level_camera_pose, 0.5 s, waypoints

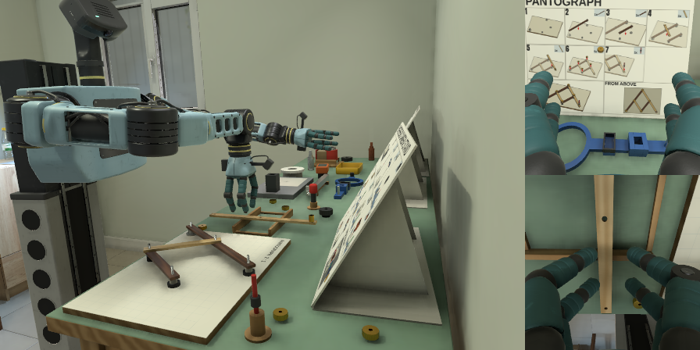R -68 277 977, -1 100 0, -35 -1 -94, 28, tips 19 -22 131, 19 22 131, -19 21 131, -19 -22 131. L 238 160 1338, 93 13 -35, -35 0 -94, 112, tips 19 66 131, 19 -66 131, -19 -66 131, -19 66 131. Base. Camera 326, -1 20 98, 100 5 0
R483569494499600500465499406028t500500500i500500500m500500500r500500500 L560540584593513465465500406112t500500500i500500500m500500500r500500500 B500500500

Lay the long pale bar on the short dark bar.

R484571496500600500463500407028m500499500r500501500 L559540584
